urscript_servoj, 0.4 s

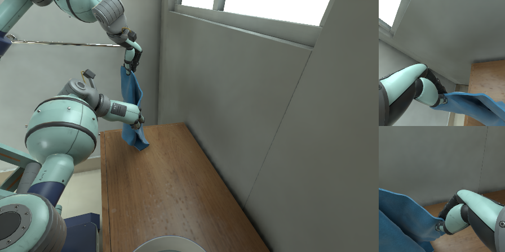R joints 80 38 -72 126 40 -84 122, 547 -38 191, 29 58 -76, 90 -43 1, 0, tips 16 38 125, 21 53 126, 6 52 126, -13 47 122. L joints 139 7 -124 82 107 -96 96, 554 97 316, -14 15 -98, -71 -70 0, 0, tips 15 -41 125, 21 -51 126, 3 -49 127, -12 -47 122. Torso joints 309. Camera 473 -627 548, 37 76 -53, 92 -37 11
servoj([1.3947, 0.6715, -1.2619, 2.1968, 0.6907, -1.4602, 2.1287]) # right
rq_move(255) # right
set_thumb([0.016, 0.038, 0.125]) # right
set_index([0.021, 0.053, 0.126]) # right
set_middle([0.006, 0.052, 0.126]) # right
set_ring([-0.013, 0.047, 0.122]) # right
servoj([2.4284, 0.1299, -2.1676, 1.4268, 1.8683, -1.6726, 1.6763]) # left
rq_move(255) # left
set_thumb([0.015, -0.041, 0.125]) # left
set_index([0.021, -0.051, 0.126]) # left
set_middle([0.003, -0.049, 0.127]) # left
set_ring([-0.012, -0.047, 0.122]) # left
set_torso([0.309])

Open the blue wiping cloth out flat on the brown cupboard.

servoj([1.5587, 0.6705, -1.2443, 2.1136, 0.9800, -1.5133, 1.8014]) # right
set_thumb([0.020, 0.080, 0.102]) # right
set_index([0.019, 0.027, 0.114]) # right
set_middle([0.005, 0.038, 0.118]) # right
servoj([2.4397, 0.3200, -2.0820, 1.6710, 1.7115, -1.5081, 1.5860]) # left
set_thumb([0.021, -0.081, 0.102]) # left
set_index([0.019, -0.028, 0.114]) # left
set_middle([0.005, -0.035, 0.119]) # left
